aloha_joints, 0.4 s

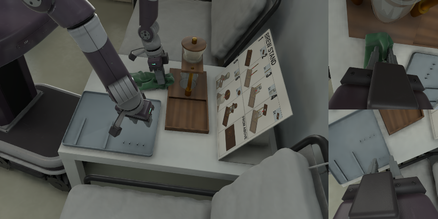R joints 0 49 27 76 47 31 -132, 523 -105 137, 9 38 -92, 100 0 10, 34. L joints 3 71 2 105 -1 -15 12, 478 211 32, 28 1 -96, 23 -97 6, 26. Torso joints 482. Base. Camera 743 -652 844, -18 65 -74, 94 34 6
[0.057, 1.244, 0.043, 1.826, -0.020, -0.254, 0.209, 0.28, 0.001, 0.848, 0.473, 1.327, 0.818, 0.544, -2.311, 0.36, 0.482, 0.000, 0.000, 0.000]

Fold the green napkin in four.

[0.054, 1.158, 0.050, 1.903, 0.005, -0.232, 0.273, 0.36, -0.054, 0.809, 0.492, 1.390, 0.803, 0.470, -2.239, 0.33, 0.482, 0.000, 0.000, 0.000]
